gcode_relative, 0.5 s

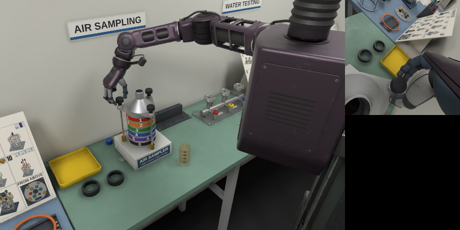R 591 -155 1029, -7 -17 -98, 37 91 -18, 32, tips 13 17 104, 20 62 105, 6 62 105, -8 33 55, -18 33 49. Base. Camera 47 478 1487, 39 -75 -54, -88 -47 1

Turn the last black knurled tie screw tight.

G91 G1 X-1.0 Y1.6 Z0.3 A0.2 B-0.2 C12.5 S9.3
M100 (thumb) 0.3 12.7 -1.7
M100 (index) -0.9 -8.2 -0.9
M100 (middle) 0.0 -6.8 -1.0
M100 (ring) 0.0 1.0 -1.0
M100 (little) 0.6 0.7 0.3
